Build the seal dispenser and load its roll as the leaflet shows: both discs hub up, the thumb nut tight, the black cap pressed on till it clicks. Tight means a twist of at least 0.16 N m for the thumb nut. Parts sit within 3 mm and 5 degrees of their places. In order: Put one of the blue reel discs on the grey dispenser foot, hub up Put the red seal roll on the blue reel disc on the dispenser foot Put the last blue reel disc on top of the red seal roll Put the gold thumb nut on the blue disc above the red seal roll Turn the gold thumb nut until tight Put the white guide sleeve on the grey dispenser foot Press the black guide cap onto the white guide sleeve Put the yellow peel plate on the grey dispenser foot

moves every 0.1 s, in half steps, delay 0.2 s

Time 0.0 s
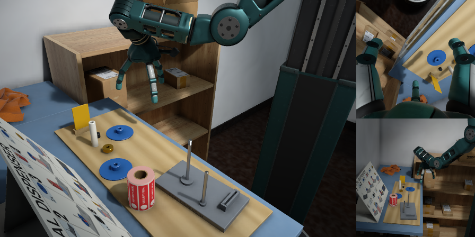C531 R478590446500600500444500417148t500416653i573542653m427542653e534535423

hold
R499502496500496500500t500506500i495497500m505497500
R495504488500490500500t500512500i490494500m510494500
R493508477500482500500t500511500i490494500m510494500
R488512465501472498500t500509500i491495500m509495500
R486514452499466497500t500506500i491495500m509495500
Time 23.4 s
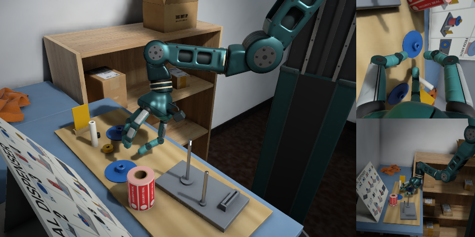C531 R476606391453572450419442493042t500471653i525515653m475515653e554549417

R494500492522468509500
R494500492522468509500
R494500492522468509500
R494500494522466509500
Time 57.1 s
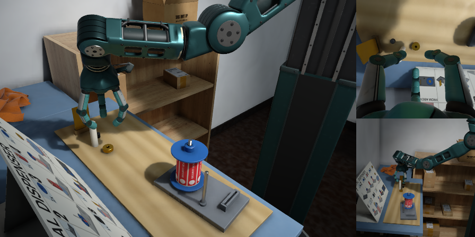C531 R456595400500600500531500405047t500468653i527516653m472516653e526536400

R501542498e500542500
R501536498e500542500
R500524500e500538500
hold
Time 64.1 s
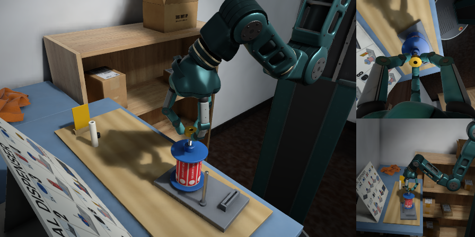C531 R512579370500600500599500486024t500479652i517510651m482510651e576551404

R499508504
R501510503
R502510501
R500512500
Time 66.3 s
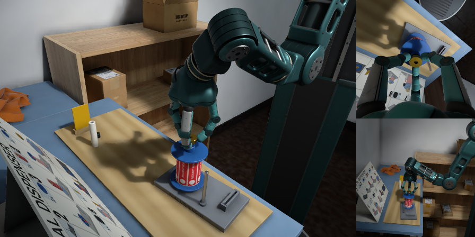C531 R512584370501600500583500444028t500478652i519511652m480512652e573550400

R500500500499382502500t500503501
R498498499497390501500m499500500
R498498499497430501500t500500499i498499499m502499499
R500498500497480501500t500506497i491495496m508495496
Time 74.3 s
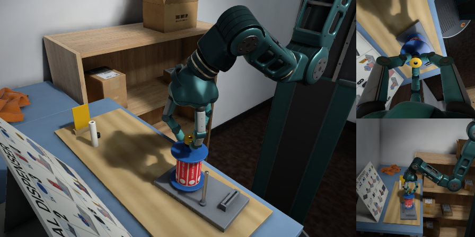C531 R512584371500600500591500458024t500480652i517510651m480511652e575551402

R498498499502560501500t500501499i498499499m503498499
R498498499502508501500t500499500i501500500m499500500
R498500499501446498500t500498500m499501500
R498500499499404497500t500498500i501500500m498501500
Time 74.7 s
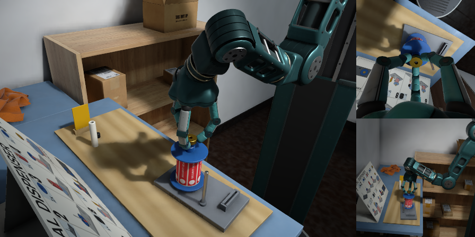C531 R512584371499600500562501421026t500480652i518511652m480511653e570549397

R500500500500386500500t500497500i501501499m497501500
R500498500499382502500t500502501i501500500m504498500
R500500500500382500500
R500500500497398501500t500504501i501501501m505497500
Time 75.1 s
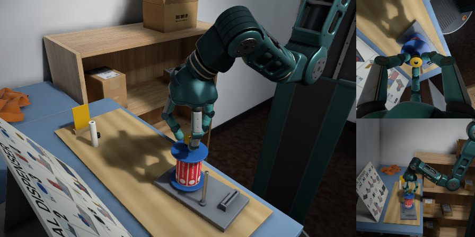C531 R511584370501600501597500476031t500477652i520512652m478513653e575551403

R499500502497440501500t500502499i496498499m505497498
R501500503498492499500t500507496i489494495m512493493
R503502503501552498500t500512493i483490491m518489489
R503502503500596500500t500512494m519489489
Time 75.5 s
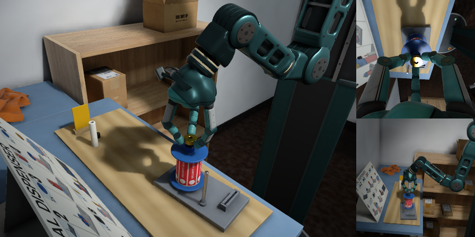C531 R511584370500600500595500531026t500480652i519511652m481511653e579552408

R501500503500616500500
R501500503500620500500m517490491
R502500501502620501500
R503498499502604501500t500507497i490495495m512493494
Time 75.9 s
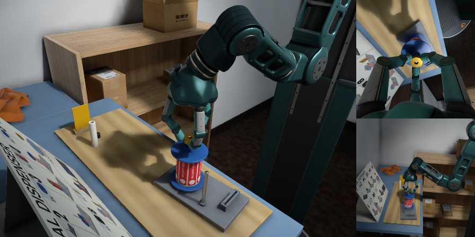C531 R511584370500600499591500458024t500482651i518510651m481511652e575551402

R501500498502562501500t500501499i498499499m503498499
R501500498501506498500t500499500i501500500m499500500
R501500498501446498500t500499500i501500500m499501500
R501500498500404500500t500498500i501501500m498501500
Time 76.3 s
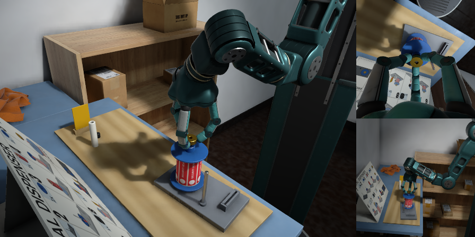C531 R511584370500600500563500423026t500480651i519511651m480511653e570549397

R502500501500386500500t500498500i502501500m498501500
R500500500500382500500t500498501i498499501m504498500
R500500500498382499500t500498501
R497500501497396501500m505497500
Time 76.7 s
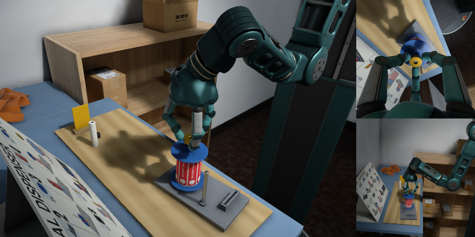C531 R512584370501600501599499486030t500478652i521512652m479512653e577551405

R497500501497440501500t500501500m502499499
R499500502499494502500t500506498i493496497m509495496
R501502503500554500500t500512496i486492493m516491492
R501502503500596500500t500513495i484490491m519489490
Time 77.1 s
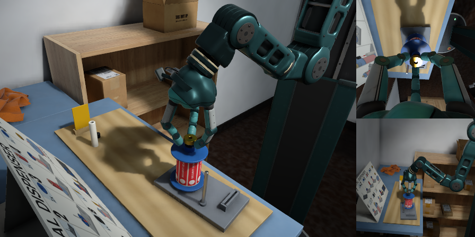C531 R511584370500600500595500533028t500477652i519511653m481511653e579552408

R500500500500614500500t500508496i489494494m514492492
R498498499500618500500t500509495i488493493m516491491
R498498499500618500500t500510495i486492492m518490490
R498498499502604501500t500507497i490494495m512493494
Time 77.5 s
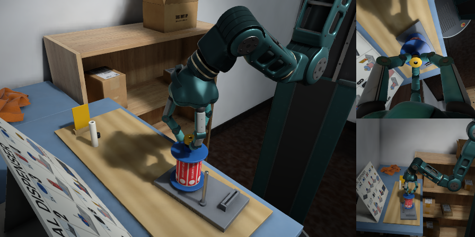C531 R512584370500600500591500458024t500480651i517510652m482510653e575551402

R498498499502560501500t500501500i497499499m503498499
R498498499500506500500t500499500i501500500m499500500
R498498499500446500500t500498500m499501500
R499500502501404498500t500498500i501501500m498501500
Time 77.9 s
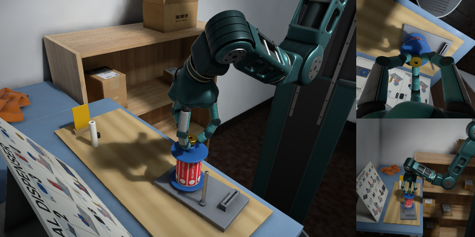C531 R512584370500600500562500421026t500480652i518511652m481511653e570549397

R501500503500386500500t500497500i501501500m497501500
R499500502498382499500t500502501m501499500
R500500500498382499500m501499500
R500500500499396502500
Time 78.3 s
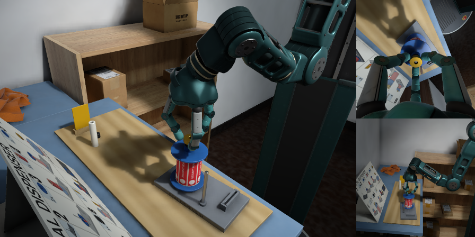C531 R512584370501600501599499486031t500477652i521512652m479512653e577551405

R500500500499438502500t500501499i498499499m504498498
R500500500497492501500t500506497i491495496m511494495
R502500501498554499500t500511495i485491493m517490492
R502500501500596500500t500508496i490494495m514492493
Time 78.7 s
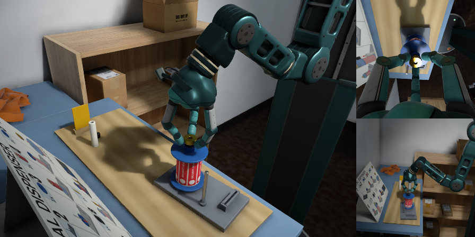C531 R511584370500600501595500531026t500480652i519511651m480511653e579552408

R500500500500614500500t500508496i491495496
R500500500500618500500t500510496i489494495m514492493
R500498500500618500500t500511495i487493494m516490491
R498498499502604501500t500507497i491495496m511493495
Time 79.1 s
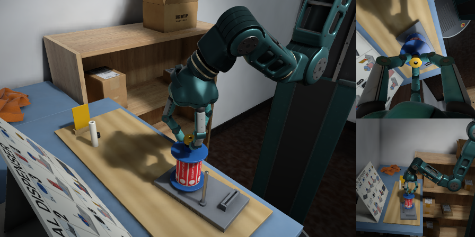C531 R512584370500600500591499458024t500481651i517510651m481511652e575551402

R498498499502560501500t500501499i498499499m503498499
R498498499500506500500t500499500i501500500m499500500
R498500499500446500500t500498500i501501500m499501500
R498500499500404500500t500498500i501501500m498501500
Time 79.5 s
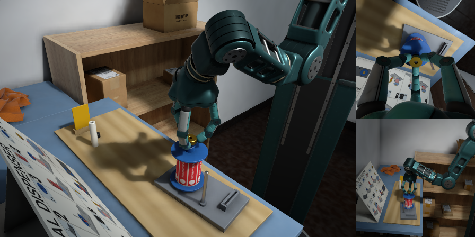C531 R512584370500600500564500423026t500479651i519511651m481511653e570549397

R499500502500386500500t500498500m498501500
R499500502500382500500t500502501i502501501m501500500
R502500501498382499500m501500500
R500500500497396501500t500503501
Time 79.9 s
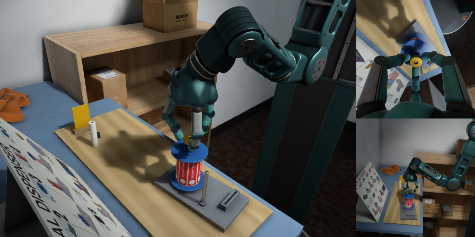C531 R511584370501600501597500476030t500477652i520511651m479512653e575551403

R500500500497440501500t500502499i496498499m505497498
R500500500499494502500t500507496i489494495m512493494
R502502501500552500500t500510495i486492493m516491492
R502500501500594500500t500506497i493496497m511494495
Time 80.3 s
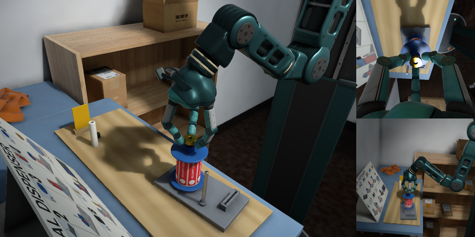C531 R511584370500600500595500530026t500480652i518511651m480512652e579552408

R500500500500616500500t500507497i492496497m511493495
R500498500500618500500t500508496i490495496m513492494
R500498500500618500500t500510496i488493495m515491493
R498498499500604500500t500506497i492495496m510494495
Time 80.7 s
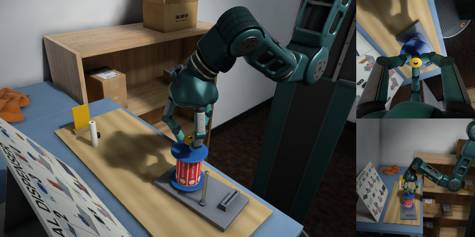C531 R512584370500600500595500468024t500481651i518510651m481511652e577551404

R498498499502562501500t500501499i498499499m502499499
Rt500499500i501500500m499500500
Rt500498500i501501500m499501500
Rt500498500i501501500m498501500
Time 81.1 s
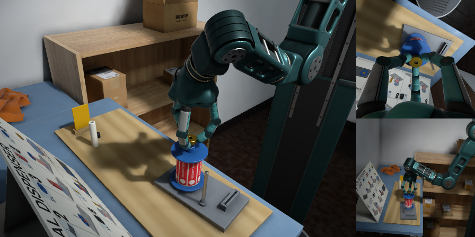C531 R512584370500600501561501421026t500480651i519511651m480511652e570548397

Rt500498500i502501500m498501500
Rt500498500i501501499
R500500500500486500500
R500500500498444499500
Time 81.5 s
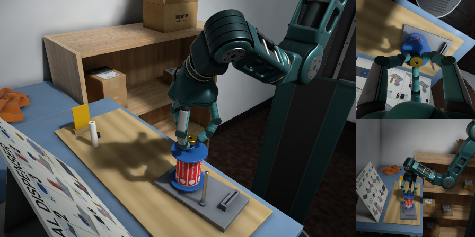C531 R511584371500600500561500421031t500477651i521512651m478513652e569548397

R502500501498404499500m501500500
R502500501500386500500
R502500501499382502500t500502501i500500502m503498500
R500500500499384502500i495497502m504498500
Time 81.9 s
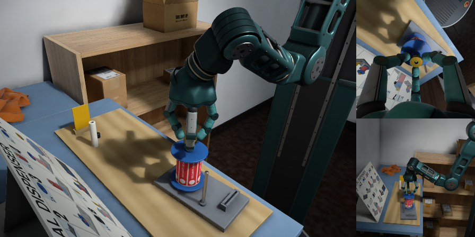C531 R512584370501600500594499466032t500477651i521512651m478513652e575551403

R500500500499398502500t500503501i498499501m504498500
R498500499497440501500t500504500i496498500m500500501
R499500502498492499500t500503499i496498498m505497498
R501500503500552500500t500508496i489493494m512493494
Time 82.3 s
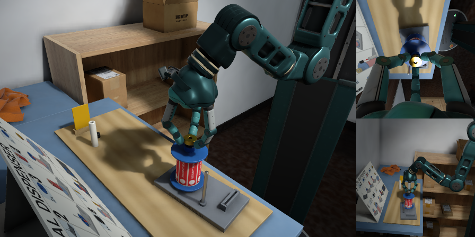C531 R511584370500600500595500532028t500479653i519511653m480512653e580552408

R502502501500596500500t500511494i485491491m518490490
R503500499500614500500i486492493
R501498498500618500500t500512494i485492492m518490490
R501500498500618500500i485492492
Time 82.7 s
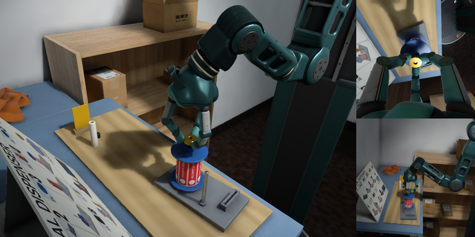C531 R512584370500600500598500478024t500480652i517510651m481511652e577551405

R499498497502604501500t500508497i490494496m512493495
R498498499502560501500t500502499i497499499m503498499
R498498499500508500500t500499500i501500500m499500500
R498500499499446497500t500498500m499501500
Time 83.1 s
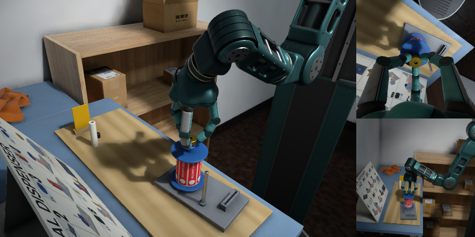C531 R512584370500600500562501422025t500480652i518510652m481511652e570549397

R498500499501404498500t500498500i501501500m498501500
R499500502500386500500t500498500i501501499m498501500
R501500503499384502500t500503500i501500500m503498500
R502502501497382501500
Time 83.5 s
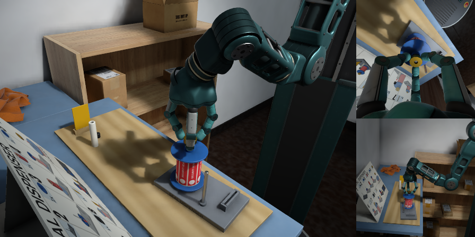C531 R512584370501600501594499466030t500477652i520511652m479512652e575551403

R500502500497396501500t500504501i502501501
R498500499497438501500t500502499i497498499m504498498
R500500500500492500500t500507496i490494495m511494494
R502500501501554498500t500512494i483490492m518490490
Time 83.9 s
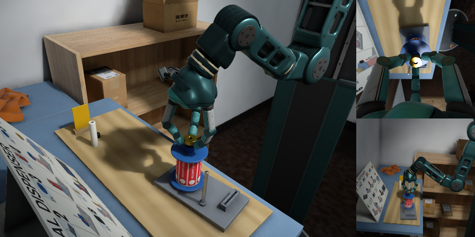C531 R511584370500600500595500533028t500480653i520512652m480512653e580552408

R502500501500596500500t500509496i489493495m515492493
R502500501500614500500t500507497i491495496m512493494
R500498500500618500500t500509496i489494495m514492493
R500498500500618500500t500510495i487493494m516491492
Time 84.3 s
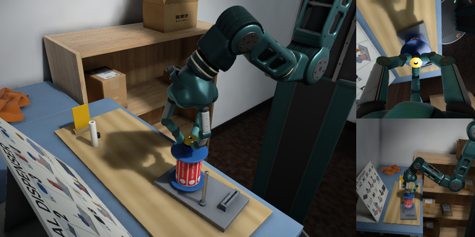C531 R512584370500600500598500479024t500481651i518510651m481511652e577551405

R500498500502604501500t500507497i491495496m511494495
R500498500502562501500t500501499i498499499m502499499
R500498500500508500500t500499500i501500500m499500500
R500498500500446500500t500498500i501501500m499501500
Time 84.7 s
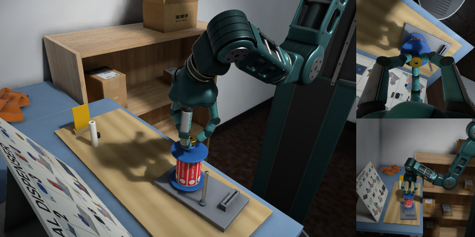C531 R512584370500600500562500421025t500480651i518511651m481511652e570549397

R500500500500402500500t500498500i501501500m498501500
R500500500500384500500t500498500i501501500m498501500
R499500502500382500500t500502501i498499501m499500500
R499500502498382499500t500503501
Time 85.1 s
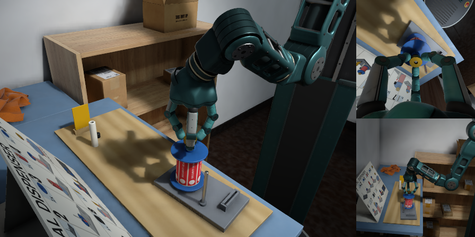C531 R512584370500600501594500466030t500478652i520512652m479512652e575551403

R500500500497396501500t500504501i497498501
R500500500497440501500t500501499i499499499m502499499
R500500500499494502500t500506497i493496496m509495497
R503500499500552500500t500511494i487492492m515491493
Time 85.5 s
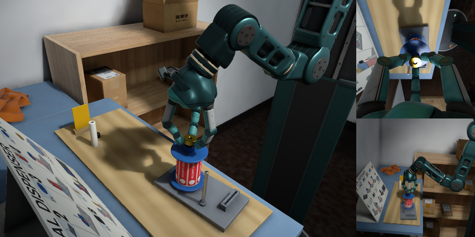C531 R511584371500600500595500532028t500479653i518510653m478513652e580552408

R503500499500594500500i488493494
R501500498500616500500t500509496i491495496m512493495
R499498497500620500500t500510496i489494495m514492494
R499498497500620500500t500512494i487493493m516491492
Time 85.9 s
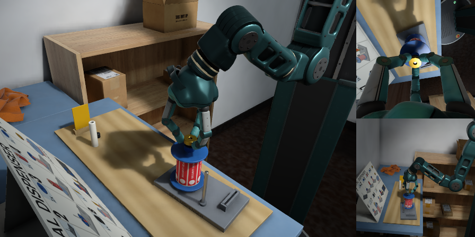C531 R512585371501600500598499479024t500480652i516509651m480512652e577551405

R499498497501604503500t500508497i491495496m511494495
R497498497502564501500t500502499i498499499m503498499
R496498499502510501500t500499500i501500500m499500500
R496500499500448500500t500498500i501501500m499501500
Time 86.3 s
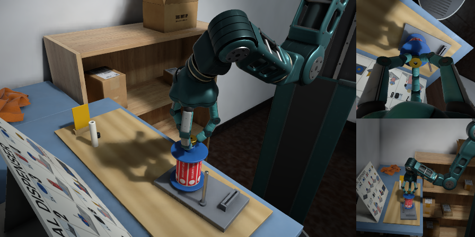C531 R512584371500600500563500422025t500480652i517510651m480512652e570549398

R498500499500404500500t500498500i501501500m498501500
R499500502500386500500t500497500i501501499m497502500
R499500502500384500500t500503501i501501501m503498501
R500500500500384500500
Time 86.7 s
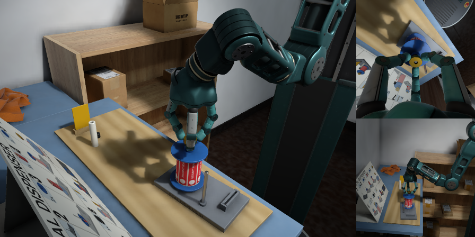C531 R512584370500600500590500457030t500478652i519511652m478513652e574550401

R500498500497396501500t500504500i502501501m504498500
R500500500497438501500i499499500
R501500503500492500500t500508496i492495496m509495495
R502500501501554498500t500512494i485491493m516491492
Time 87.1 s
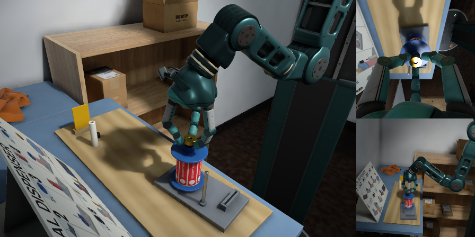C531 R511584370500600500594500533029t500480653i521512653m479512653e580552409

R502500501500596500500t500511495i488493494m514492493
R502500501500616500500t500512494i488493494m515491492
R502500501500620500500t500513494i486492493m517490491
R500500500500618500500t500514494m518490491
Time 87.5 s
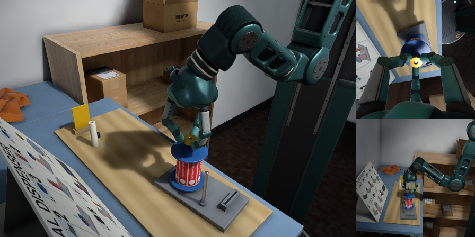C531 R512584370500600500598500479024t500481652i517510651m481511652e577551405

R500498500502604501500t500509496i490494495m512493494
R500498500502560501500t500502499i498499499m503498499
R498500499502508501500t500499500i501500500m499500500
R498500499500446500500t500498500i501501500m499501500
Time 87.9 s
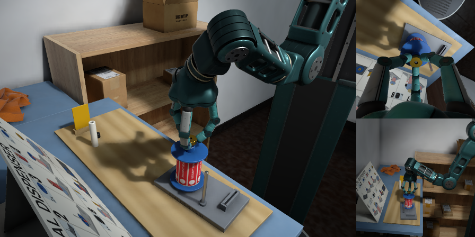C531 R512584371500600500562500422025t500481652i518510651m481511652e570549398

R500500500501404498500t500498500i501501500m498501500
R500500500501386498500t500497500i501501500m497501500
R500500500498382499500t500501500m501500500
R500500500497382501500t500506498i494496498m508495497
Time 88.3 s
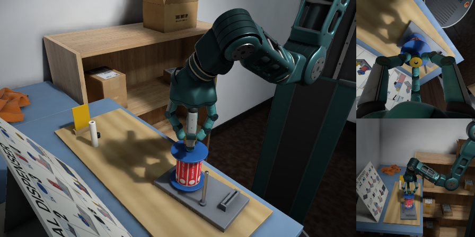C531 R512584370501600501590500456029t500478652i520511652m479512652e573550401

R499500502497396501500t500512495i487492494m515491493
R499500502499440502500t500514494i483490492m518490491
R499500502499492502500i486492492
R502498501498552499500i487492493
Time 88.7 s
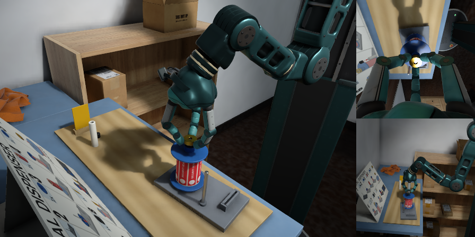C531 R511585370500600501595499530024t500480651i517510651m481511652e579552408

R502498501498596499500t500511495i488493494m516491492
R500498500500616500500t500509496i492495496m512493494
R500498500502618501500t500510496i490494495m513492494
R498498499502618501500t500511495i488493494m515491492
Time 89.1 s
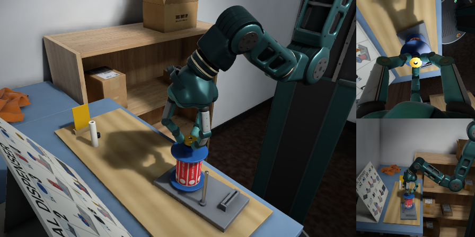C531 R512585370500600500598500478024t500481652i517510651m481511652e577551405

R498498499500604500500t500508497i491495496m510494495
R498498499500562500500t500502499i498499499m502498499
Rt500499500i501500500m499500500
Rt500498500m499501500
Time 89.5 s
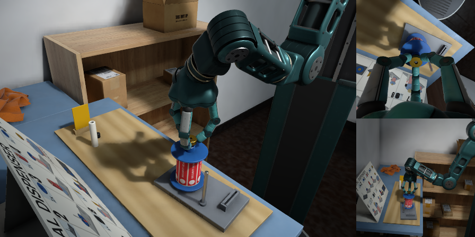C531 R512584371500600500562500421025t500481652i518510651m481511652e570549397

Rt500498500i501501500m498501500
Rt500497500i501501500m498501500
Ri501501499
R500500500500486500500m500500499
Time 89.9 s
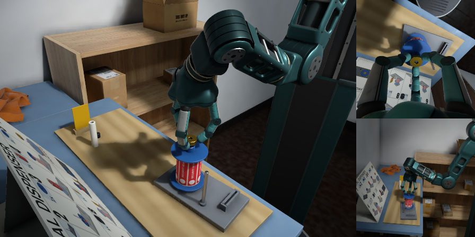C531 R511584371500600500561500421030t500478652i520512652m479512652e569548397

R500500500500444500500m501500500
R502500501500404500500
R501500503500386500500
R501500503500384500500t500503501i500500502m502499501
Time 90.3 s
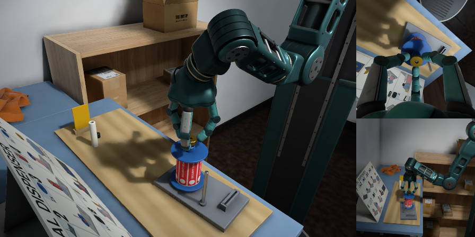C531 R511584370500600500585500447032t500476652i521512651m478512652e573550401

R500502500498384499500t500504501i499499502m503498501
R500502500497396501500t500504500i498499501m504498500
R500500500497438501500t500500499i496498500m500500499
R500500500499492502500t500502500m503499499
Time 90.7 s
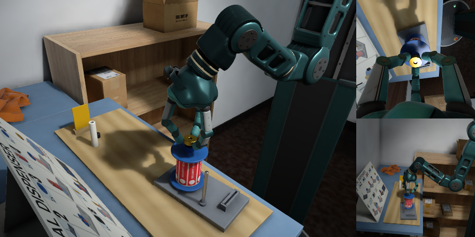C531 R511584370501600501599499516029t500479653i521512653m479512653e578552407

R502500501500554500500t500507498i493496497m510494496
R503500499500596500500t500512496i488493494m516491493
R500500500500614500500t500512494i488493493m516491492
R500500500500618500500t500513494i487492493m516491492
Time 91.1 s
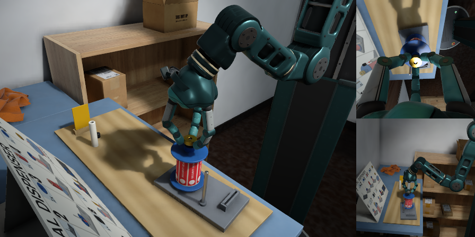C531 R512584370500600500600500499024t500480653i517510652m481511653e578552406

R500500500500618500500t500514493i485491492m518490491
R500498500500604500500t500509496i490494495m512493494
R498498499500560500500t500502499i498499499m503498499
R498500499501508498500t500499500i501500500m499500500
